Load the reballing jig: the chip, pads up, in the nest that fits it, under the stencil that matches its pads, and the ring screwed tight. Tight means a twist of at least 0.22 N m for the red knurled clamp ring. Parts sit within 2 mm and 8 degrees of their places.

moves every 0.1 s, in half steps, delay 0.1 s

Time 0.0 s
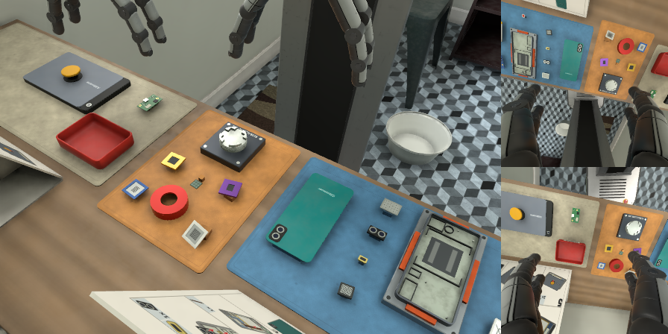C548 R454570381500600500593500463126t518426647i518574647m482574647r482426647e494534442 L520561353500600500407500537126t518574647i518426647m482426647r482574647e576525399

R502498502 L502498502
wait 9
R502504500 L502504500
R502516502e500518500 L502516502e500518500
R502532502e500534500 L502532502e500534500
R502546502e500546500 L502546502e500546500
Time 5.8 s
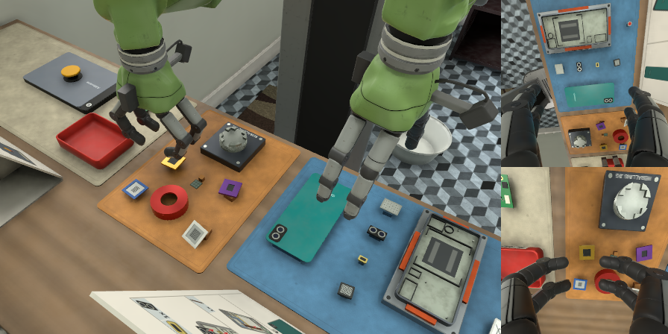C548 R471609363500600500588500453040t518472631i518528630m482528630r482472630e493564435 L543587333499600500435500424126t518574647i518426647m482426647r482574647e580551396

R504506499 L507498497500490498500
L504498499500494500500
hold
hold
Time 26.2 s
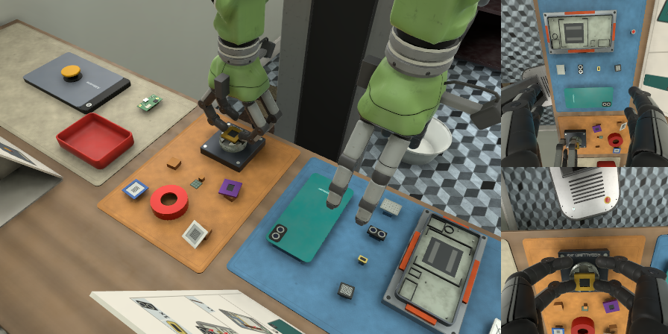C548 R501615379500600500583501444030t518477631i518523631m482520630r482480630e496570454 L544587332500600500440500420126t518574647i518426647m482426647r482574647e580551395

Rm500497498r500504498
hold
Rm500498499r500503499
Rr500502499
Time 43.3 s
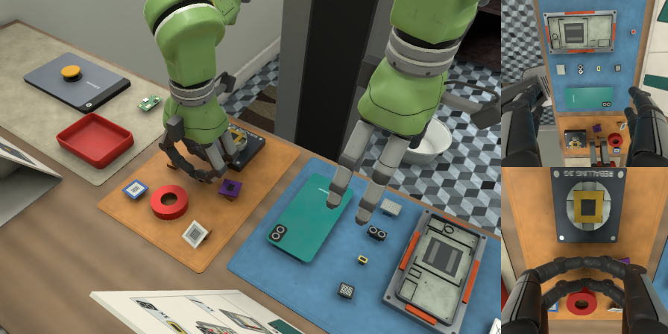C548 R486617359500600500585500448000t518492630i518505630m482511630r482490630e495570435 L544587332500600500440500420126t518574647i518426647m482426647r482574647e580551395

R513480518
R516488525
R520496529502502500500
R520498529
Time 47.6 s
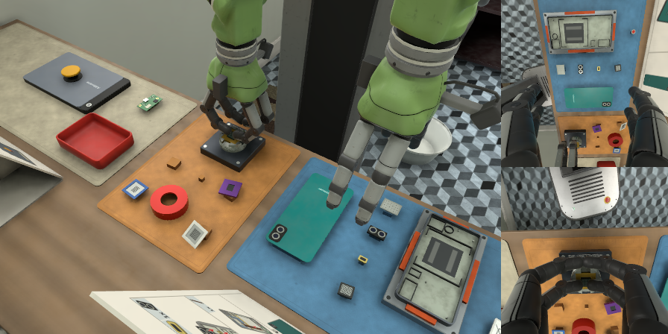C548 R500616379500600500583500445000t518492630i518505630m482511630r482490630e496570455 L544587332500600500440500420126t518574647i518426647m482426647r482574647e580551395

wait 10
Rt500501500
hold
Rt500501499
hold
hold
hold
hold
hold
hold
hold
hold
hold
R500500500
hold
hold
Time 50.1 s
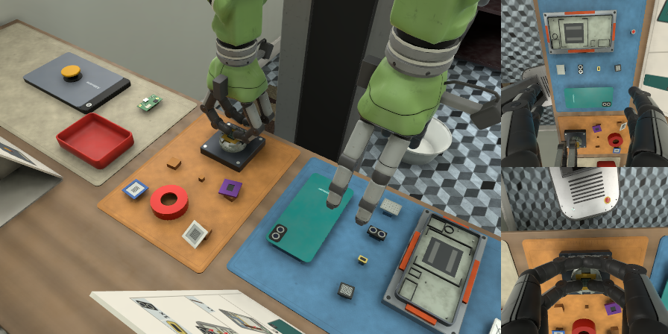C548 R500616380500600500583500445000t518492630i518505630m482511630r482490630e496571455 L544587332500600500440500420126t518574647i518426647m482426647r482574647e580551395

hold
hold
hold
hold
hold
hold
Rt500502499
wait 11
Rt500501500i500499499r500501500
Rt500496500i500505500m500502500r500498500
Rt500492501i500510501m500505501r500495501
Rt500491501i500511501m500506501r500493501
Rt500494500i500508500m500506500r500493501
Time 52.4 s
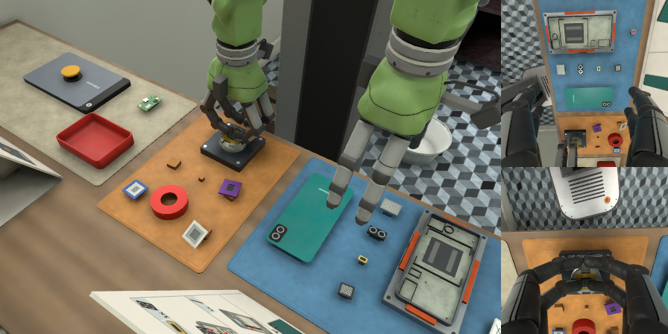C548 R500616380500600500583500445004t518489630i518509630m482512630r482489630e496571455 L544587332500600500440500420126t518574647i518426647m482426647r482574647e580551395

Rm500505501r500494501
Rm500504501
Rm500503501
hold
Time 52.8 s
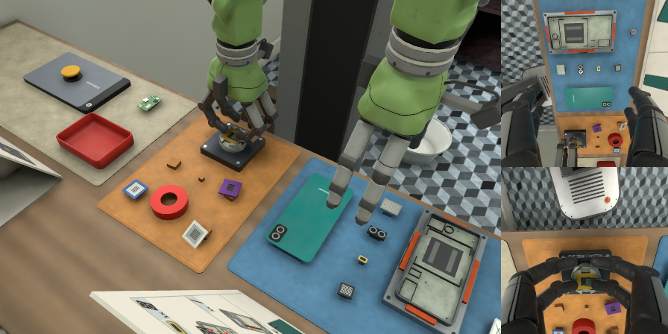C548 R500616380500600500583500445018t518483630i518516630m482517630r482483630e496571455 L544587332500600500440500420126t518574647i518426647m482426647r482574647e580551395

hold
hold
hold
hold
Rr500501500
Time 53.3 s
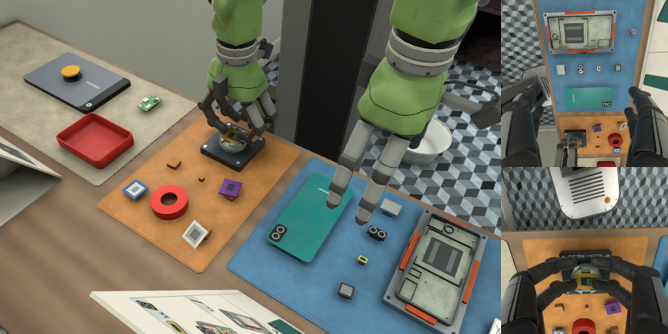C548 R500616380500600500583500445018t518483630i518517630m482518630r482481631e496571455 L544587332500600500440500420126t518574647i518426647m482426647r482574647e580551395

Rm500501501r500502500
Rm500500501
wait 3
R500498502r500502499
hold
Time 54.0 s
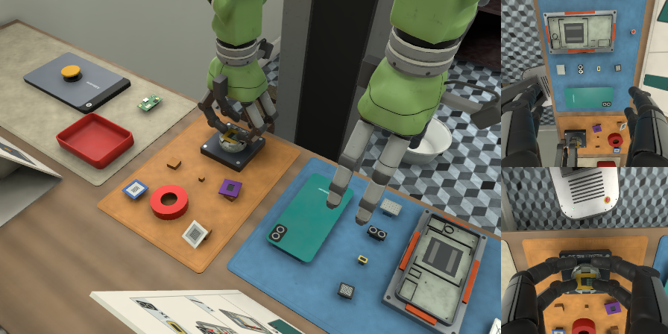C548 R500616380500600500583500445018t518483630i518517630m482518631r482482631e496571455 L544587332500600500440500420126t518574647i518426647m482426647r482574647e580551395

Rr500502499
Rm500499500
Rr500499500
Rm500499500r500499500
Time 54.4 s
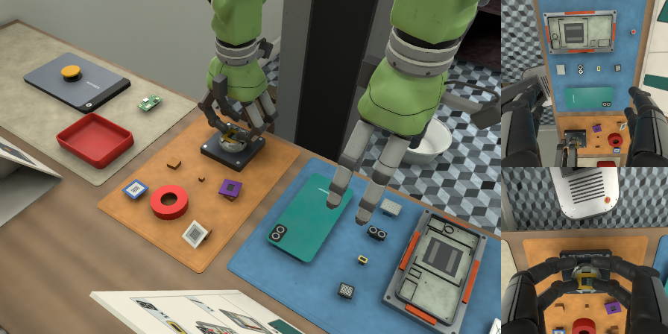C548 R500616380500600500583500445018t518483630i518517630m482518631r482484630e496570455 L544587332500600500440500420126t518574647i518426647m482426647r482574647e580551395

Rm500499500
hold
hold
hold
R502500502
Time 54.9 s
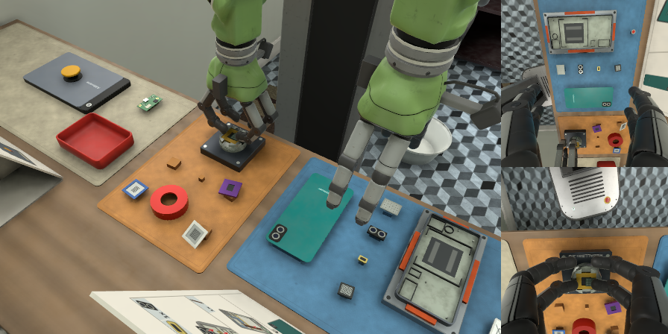C548 R500616380500600500583500445018t518483630i518517630m482517631r482483630e496570455 L544587332500600500440500420126t518574647i518426647m482426647r482574647e580551395

hold
R502500500
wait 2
Rm500501500
R502500500
hold
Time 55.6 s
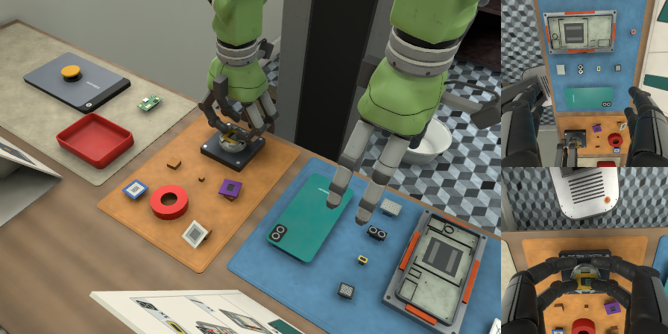C548 R501616379500600500583500445018t518483630i518517630m482516631r482483630e496571455 L544587332500600500440500420126t518574647i518426647m482426647r482574647e580551395

hold
R502500500
hold
Rm500502501r500500501
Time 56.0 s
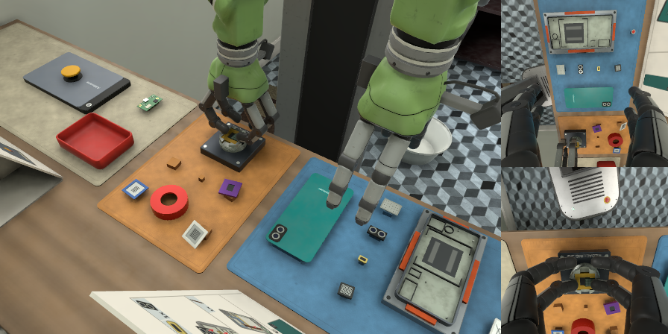C548 R501616379500600500583500445018t518483630i518517630m482516630r482483630e496571455 L544587332500600500440500420126t518574647i518426647m482426647r482574647e580551395

R502500500
hold
hold
R502500502
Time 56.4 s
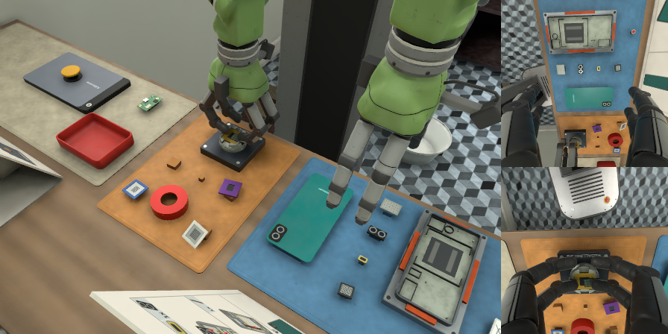C548 R501616379500600500583500445018t518483630i518517630m482517630r482483630e496571454 L544587332500600500440500420126t518574647i518426647m482426647r482574647e580551395

hold
Rr500500501
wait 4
R500500502
R499500504
hold
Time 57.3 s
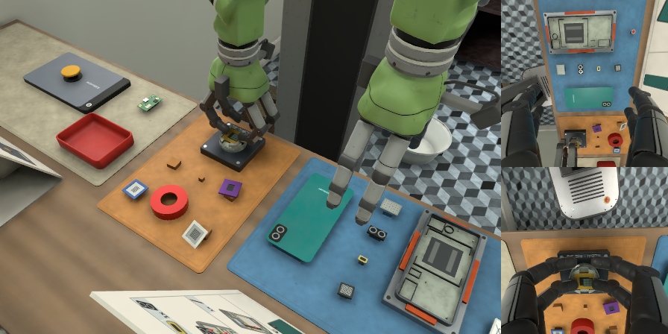C548 R501616379500600500583500445018t518483630i518517630m482518631r482483631e496571455 L544587332500600500440500420126t518574647i518426647m482426647r482574647e580551395

R499500504
Rm500500501
hold
R499500504m500499500r500499500
Rm500499500
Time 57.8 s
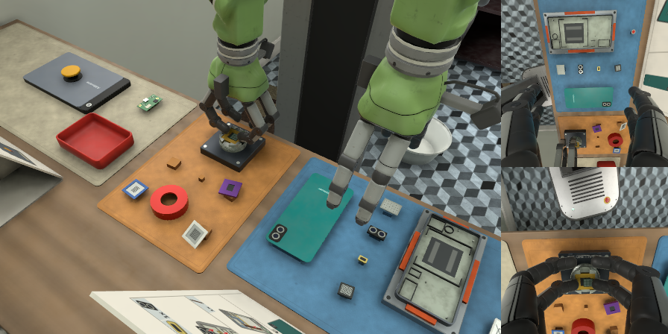C548 R501616380500600500583500445018t518483630i518517630m482518631r482484631e496571455 L544587332500600500440500420126t518574647i518426647m482426647r482574647e580551395

R497500504
hold
hold
R500500502
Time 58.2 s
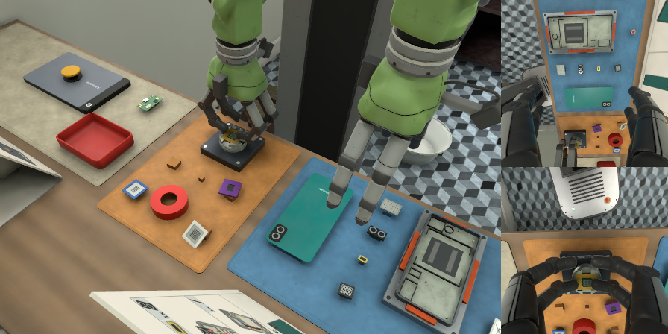C548 R500616380500600500583500445018t518483630i518517630m482517631r482483631e496570455 L544587332500600500440500420126t518574647i518426647m482426647r482574647e580551395

hold
hold
hold
hold
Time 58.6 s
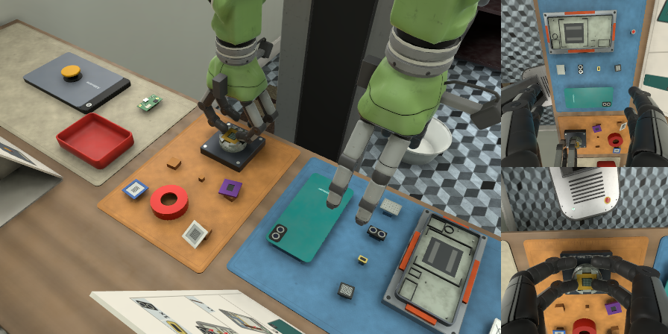C548 R500616380500600500583500445018t518483630i518517630m482517631r482483631e496570455 L544587332500600500440500420126t518574647i518426647m482426647r482574647e580551395

hold
hold
R499500504
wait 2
R500500502
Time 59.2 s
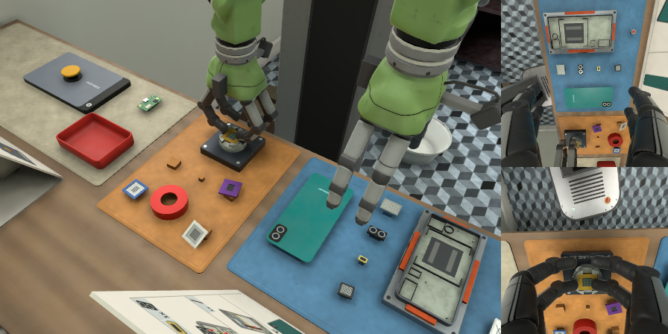C548 R500616380500600500583500445018t518483630i518517630m482517631r482483631e496570456 L544587332500600500440500420126t518574647i518426647m482426647r482574647e580551395

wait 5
R500494502t500495501i500506501m500507500r500495500
R500488502t500495500i500506500m500508499
R500480500m500506500
R500474498t500498500m500502500
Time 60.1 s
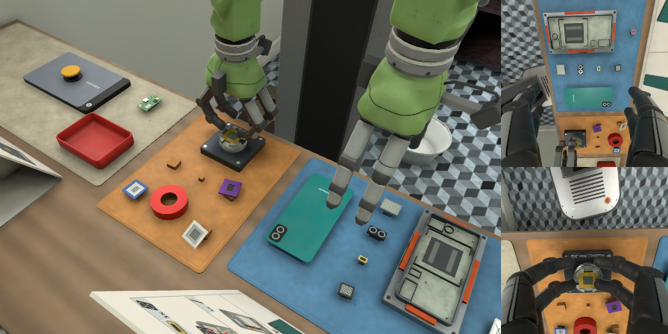C548 R500615380500600500583500445027t518479631i518521631m482522630r482479631e496570456 L544587332500600500440500420126t518574647i518426647m482426647r482574647e580551395

R496470489502500498500r500499500
R493472479505502497500m500499500
R491480468507504497500
R490490462509504495500
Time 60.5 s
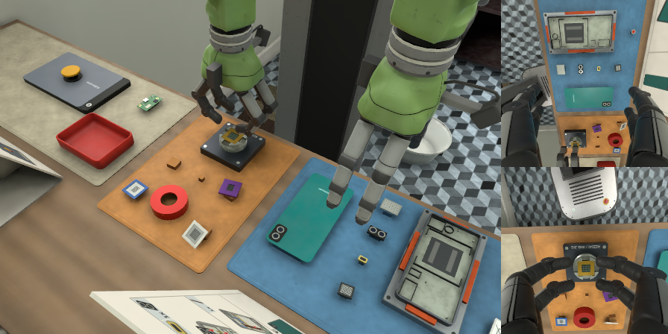C548 R499609377502600502583500444029t518477631i518523630m482523631r482478631e496568452 L544587332500600500440500420126t518574647i518426647m482426647r482574647e580551395

R489496458509504493500
R489496456509504491500
R490496458509504493500
R490496458507504493500
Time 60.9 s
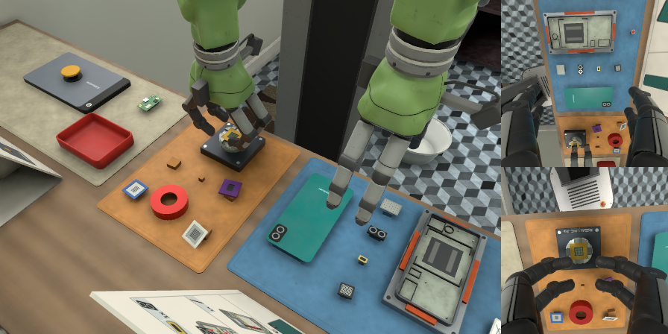C548 R497608368507599509581500441029t518477631i518523630m482523631r482478631e496565439 L544587332500600500440500420126t518574647i518426647m482426647r482574647e580551395

R490496460507504493500
R490496460509504493500
R490496460509504493500
R489498458507504493500
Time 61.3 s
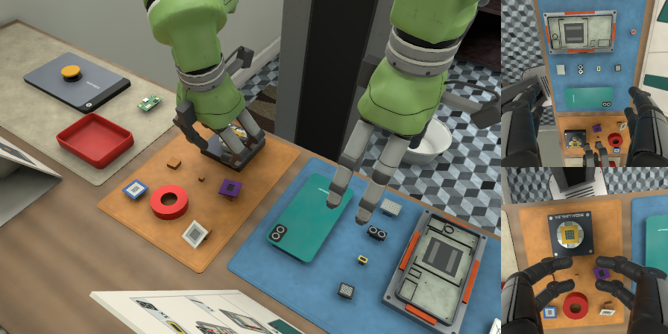C548 R495608360512598516579500439029t518477631i518523630m482523631r482478631e495562427 L544587332500600500440500420126t518574647i518426647m482426647r482574647e580551395

R490496460507504493500
R490496460509504493500
R490498460509506491500
R490498460507506491500
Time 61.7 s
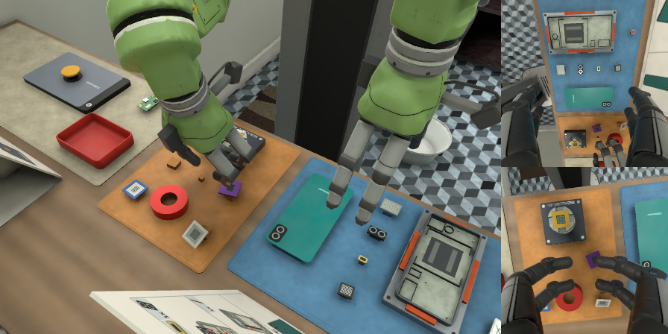C548 R493608352517596521578500437029t518477631i518523630m482523631r482478631e492558415 L544587332500600500440500420126t518574647i518426647m482426647r482574647e580551395

R488498460507504493500
R489496458507504493500
R490496460507504493500
R490496460507504493500
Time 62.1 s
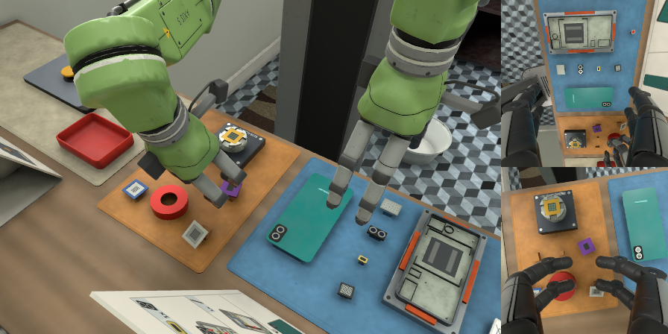C548 R490607342524593528575500434029t518477631i518523630m482523631r482478631e489554403 L544587332500600500440500420126t518574647i518426647m482426647r482574647e580551395

R488502462509504495500
R488506462509504495500
R488510464507504495500
R487512466507504495500
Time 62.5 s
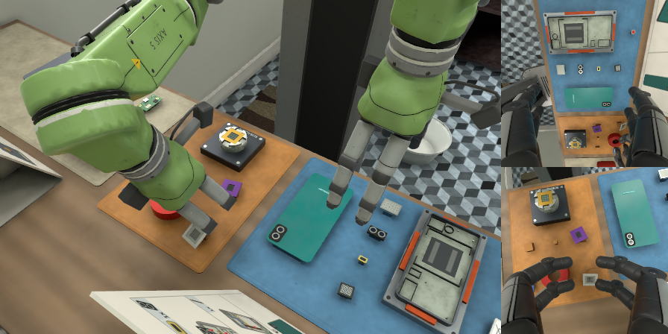C548 R488608334529590534574502432029t518477631i518523630m482523631r482478631e486550391 L544587332500600500440500420126t518574647i518426647m482426647r482574647e580551395

R492520476505504497500
R498526488
R506530501
R509524507498500500500
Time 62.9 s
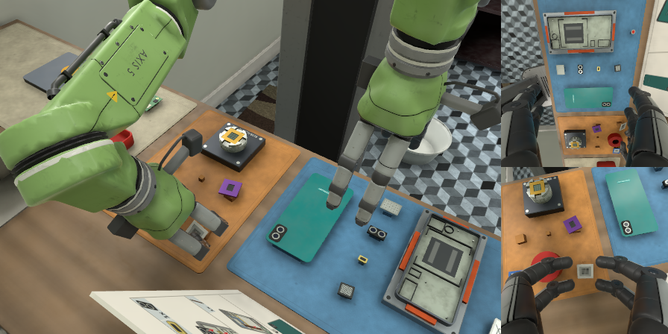C548 R487612330532588536572502431029t518477631i518523630m482523631r482478631e483548383 L544587332500600500440500420126t518574647i518426647m482426647r482574647e580551395

R508520511
R505512509
R503508507
hold
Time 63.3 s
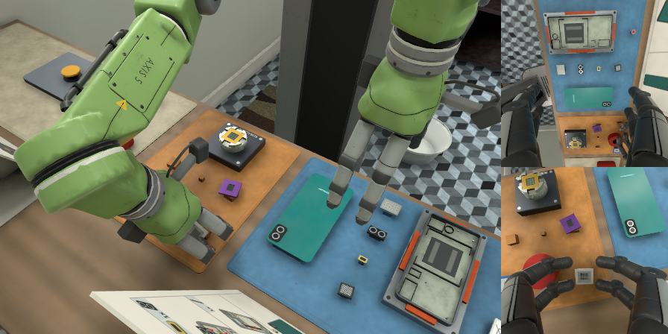C548 R488617331532588536572502431029t518477631i518523630m482523631r482478631e484550384 L545587332500600500440500420126t518574647i518426647m482426647r482574647e580551395

R500498502
hold
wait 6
R501500504
R501502504
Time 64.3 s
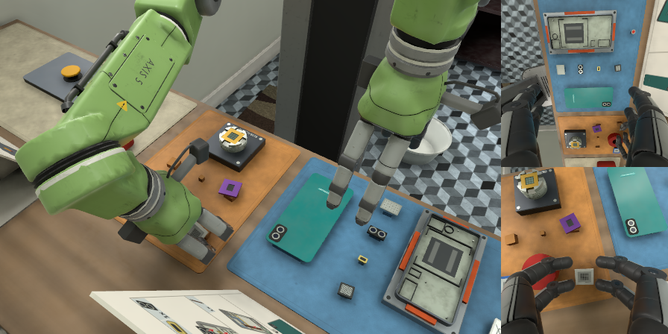C548 R488617331532588536572502431029t518477631i518523630m482523631r482478631e484551384 L544587332500600500440500420126t518574647i518426647m482426647r482574647e580551395

R501502504
R501502504
R503504505
R503504505
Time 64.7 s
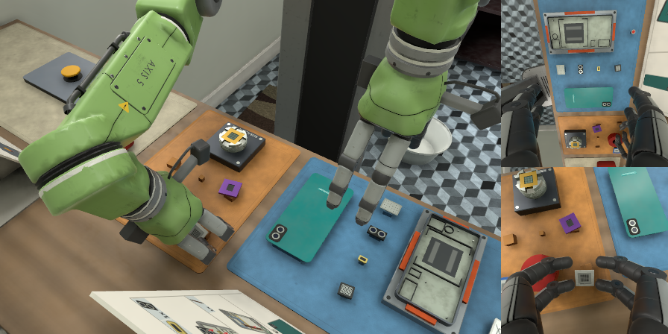C548 R488618331532588536572502431029t518477631i518523630m482523631r482478631e484551384 L544587332500600500440500420126t518574647i518426647m482426647r482574647e580551395

R501502504
R501502504
hold
R501500504
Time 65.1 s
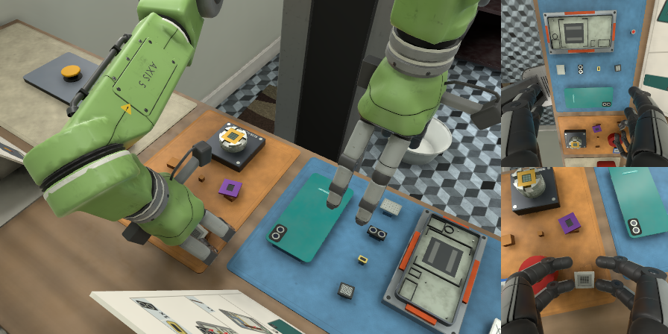C548 R489619332532588536572502431029t518477631i518523630m482523631r482478631e484552385 L544587332500600500440500420126t518574647i518426647m482426647r482574647e580551395

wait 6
R502500502
hold
hold
hold
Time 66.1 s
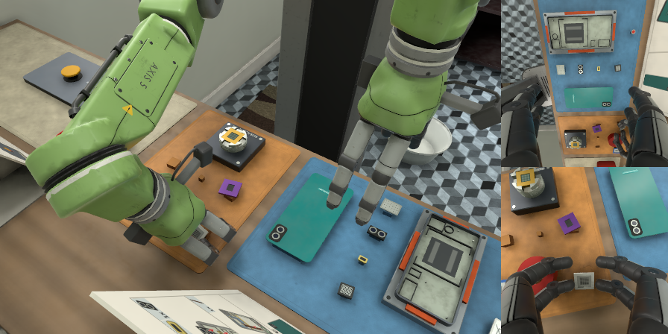C548 R489619332532588536572502431029t518477631i518523630m482523631r482478631e484552385 L544587332500600500440500420126t518574647i518426647m482426647r482574647e580551395

Rt500505500i500495500m500495500r500505500
hold
Rm500495500r500505500
Rt500503500i500495500m500499500r500501500
Ri500495500
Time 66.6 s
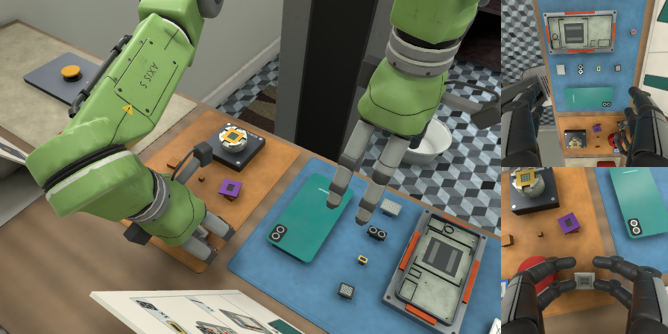C548 R489619332532588536572502431020t518482631i518518630m482520631r482480632e484552385 L544587332500600500440500420126t518574647i518426647m482426647r482574647e580551395

Rt500503500i500495500m500500499
Rt500503500i500495500
Rt500503500i500495500
Rt500503500i500495500
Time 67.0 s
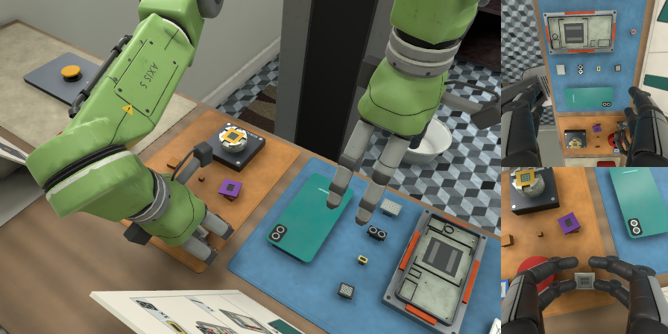C548 R489619332532588536572502431011t518485631i518512630m482520630r482480631e484552385 L544587332500600500440500420126t518574647i518426647m482426647r482574647e580551395

Rt500503500i500495500
Rt500503500i500495500
Rt500503499i500495500
Rt500503499
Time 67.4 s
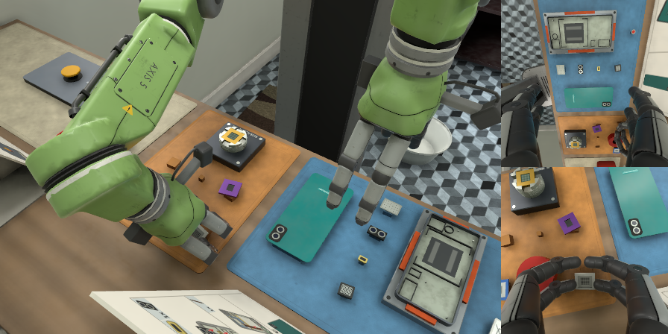C548 R489619332532588536572502431002t518489631i518507631m482520630r482480631e484552385 L544587332500600500440500420126t518574647i518426647m482426647r482574647e580551395

Rt500503500
hold
Rt500503500
Rt500503499
Rt500504499
Rt500499499r500502499
Rt500500498i500496497m500497499r500504498
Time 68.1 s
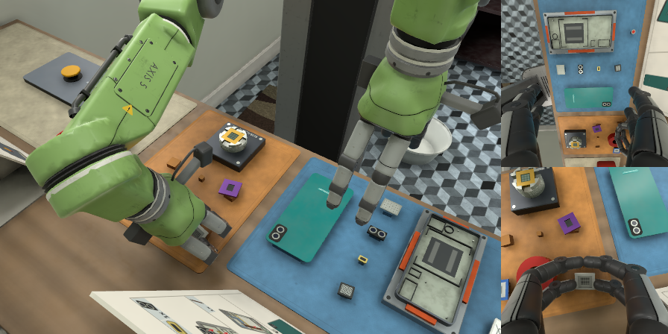C548 R489619332532588536572502431000t518493631i518506631m482520630r482480631e484552385 L544587332500600500440500420126t518574647i518426647m482426647r482574647e580551395

Ri500495497
Rr500504498
hold
hold
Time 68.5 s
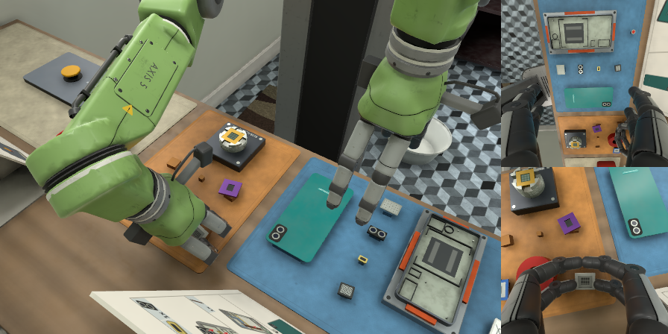C548 R489619332532588536572502431000t518491630i518504630m482521631r482481631e484552385 L544587332500600500440500420126t518574647i518426647m482426647r482574647e580551395

hold
hold
hold
hold
hold
hold
hold
hold
hold
hold
Ri500498499
hold
hold
hold
hold
hold
hold
hold
hold
hold
hold
hold
hold
hold
Rt500501500
hold
hold
Rt500501499
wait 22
Rt500502500i500497499
hold
R500496502t500502499
R500494502t500502499i500497498
R500492502i500498498
R500490502t500501499
